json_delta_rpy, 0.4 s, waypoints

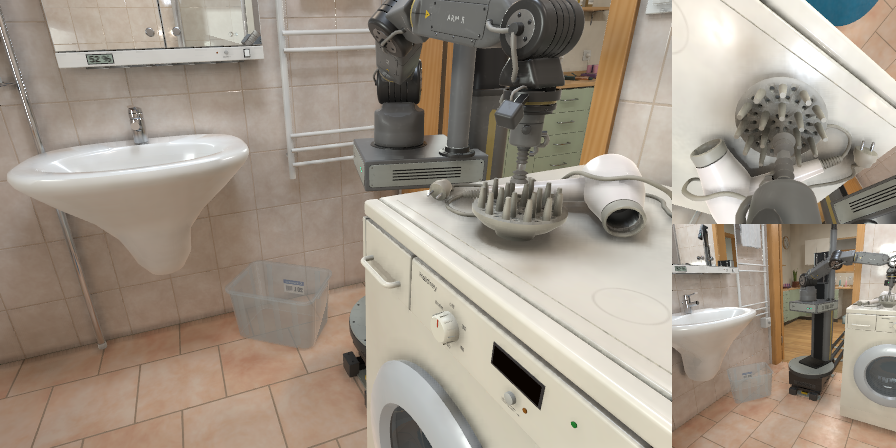R 14 630 932, 0 0 -100, 89 -46 0, 40. Camera 303 1185 1115, -4 -92 -39, -100 6 -4

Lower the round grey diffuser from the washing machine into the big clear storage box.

{"arm": {"position": {"x": 0.4, "y": -0.9, "z": -10.9}, "grip": 0.00}}
